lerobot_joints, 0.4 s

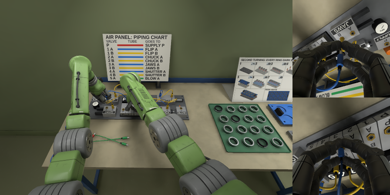R joints -27 46 28 18 22 -101 -6, 666 52 85, 20 -8 -98, 42 91 1, 0, tips 19 -3 146, 18 6 146, -18 8 145, -18 -8 145. L joints 8 28 42 48 61 -136 -78, 660 235 172, 19 -14 -97, 57 82 0, 0, tips 18 6 146, 18 -6 146, -18 -14 147, -18 10 147. Torso joints 776. Base. Head 0 46. Camera 112 1 744, 70 0 -72, 0 -100 0
{"right_j1.pos": -26.8, "right_j2.pos": 45.9, "right_j3.pos": 28.5, "right_j4.pos": 18.0, "right_j5.pos": 21.9, "right_j6.pos": -101.4, "right_j7.pos": -6.4, "right_grip.pos": 0, "right_thumb_x.pos": 18.6, "right_thumb_y.pos": -3.2, "right_thumb_z.pos": 145.7, "right_index_x.pos": 18.4, "right_index_y.pos": 6.2, "right_index_z.pos": 145.8, "right_middle_x.pos": -18.4, "right_middle_y.pos": 8.1, "right_middle_z.pos": 145.4, "right_ring_x.pos": -18.4, "right_ring_y.pos": -8.2, "right_ring_z.pos": 145.4, "left_j1.pos": 7.8, "left_j2.pos": 27.7, "left_j3.pos": 41.9, "left_j4.pos": 47.8, "left_j5.pos": 61.4, "left_j6.pos": -136.5, "left_j7.pos": -77.5, "left_grip.pos": 0, "left_thumb_x.pos": 18.3, "left_thumb_y.pos": 6.2, "left_thumb_z.pos": 146.3, "left_index_x.pos": 18.4, "left_index_y.pos": -6.2, "left_index_z.pos": 146.3, "left_middle_x.pos": -18.4, "left_middle_y.pos": -14.0, "left_middle_z.pos": 146.5, "left_ring_x.pos": -18.4, "left_ring_y.pos": 10.2, "left_ring_z.pos": 146.6, "t1.pos": 775.5, "forward.pos": 0.0, "left.pos": 0.0, "turn_left.pos": 0.0, "pan.pos": 0.0, "tilt.pos": 45.7}

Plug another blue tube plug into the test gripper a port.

{"right_j1.pos": -26.6, "right_j2.pos": 47.3, "right_j3.pos": 25.2, "right_j4.pos": 17.3, "right_j5.pos": 21.4, "right_j6.pos": -99.1, "right_j7.pos": -7.4, "right_grip.pos": 0, "right_thumb_x.pos": 18.6, "right_thumb_y.pos": 21.4, "right_thumb_z.pos": 129.8, "right_index_x.pos": 18.4, "right_index_y.pos": -28.0, "right_index_z.pos": 121.6, "right_middle_x.pos": -18.4, "right_middle_y.pos": -26.8, "right_middle_z.pos": 122.4, "right_ring_x.pos": -18.4, "right_ring_y.pos": 27.1, "right_ring_z.pos": 122.3, "left_j1.pos": 7.8, "left_j2.pos": 28.3, "left_j3.pos": 41.4, "left_j4.pos": 47.5, "left_j5.pos": 61.2, "left_j6.pos": -136.2, "left_j7.pos": -77.8, "left_grip.pos": 0, "left_thumb_x.pos": 18.3, "left_thumb_y.pos": 2.6, "left_thumb_z.pos": 144.1, "left_index_x.pos": 18.4, "left_index_y.pos": -0.7, "left_index_z.pos": 143.2, "left_middle_x.pos": -18.4, "left_middle_y.pos": -5.3, "left_middle_z.pos": 143.5, "left_ring_x.pos": -18.4, "left_ring_y.pos": 1.9, "left_ring_z.pos": 143.5, "t1.pos": 774.7, "forward.pos": 0.0, "left.pos": 0.0, "turn_left.pos": 0.0, "pan.pos": 0.0, "tilt.pos": 45.8}
